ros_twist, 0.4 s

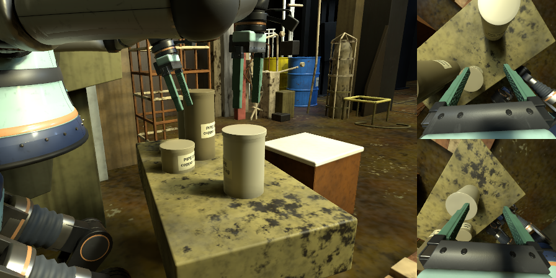R 468 -270 264, -3 2 -100, -91 -42 2, 80. L 435 -30 229, 21 -22 -95, -71 -71 1, 80. Camera 73 -753 357, 50 82 -28, 85 -53 -3

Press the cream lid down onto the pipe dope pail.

finished: true
